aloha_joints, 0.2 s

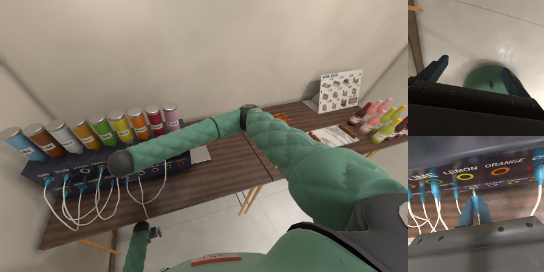R joints 68 15 -95 118 36 -96 97, 581 159 1005, 49 5 -87, 9 -100 0, 12. L joints -12 5 -6 80 4 -67 6, 440 243 428, 0 0 -100, 0 -100 0, 110. Torso joints 849. Base. Camera 138 -21 1609, 66 -19 -72, -28 -96 0
[-0.216, 0.089, -0.113, 1.405, 0.066, -1.177, 0.104, 1.00, 1.179, 0.257, -1.653, 2.067, 0.630, -1.668, 1.695, 0.11, 0.849, 0.000, 0.000, 0.000]

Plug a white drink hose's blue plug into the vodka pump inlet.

[-0.216, 0.089, -0.113, 1.405, 0.066, -1.177, 0.104, 1.00, 1.179, 0.259, -1.653, 2.069, 0.629, -1.668, 1.695, 0.00, 0.849, 0.000, 0.000, 0.000]
